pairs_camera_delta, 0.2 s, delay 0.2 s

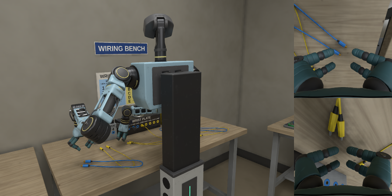R -177 299 1383, -18 96 22, -11 20 -97, 14, tips 19 -16 109, 19 15 109, -19 15 109, -19 -15 109. L -345 281 1082, 8 99 12, -83 13 -55, 34, tips 19 25 110, 19 -25 110, -19 -25 110, -19 25 109. Base. Camera 574, -3 -98 -19

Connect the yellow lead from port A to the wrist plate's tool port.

R: position x=+3 y=+5 z=+2 rotation rx=-0.1 ry=-0.3 rz=+0.4 grip=+1 thumb thumb_x=+0 thumb_y=+0 thumb_z=+0 index index_x=+0 index_y=+1 index_z=+0 middle middle_x=+0 middle_y=+1 middle_z=+0 ring ring_x=+0 ring_y=+0 ring_z=+0 | L: position x=+0 y=+0 z=+0 grip=-1 thumb thumb_x=+0 thumb_y=+0 thumb_z=+1 index index_x=+0 index_y=+0 index_z=+0 middle middle_x=+0 middle_y=+0 middle_z=+0 ring ring_x=+0 ring_y=+0 ring_z=+0 | base forward=+0 left=+0 turn_left=+0.0
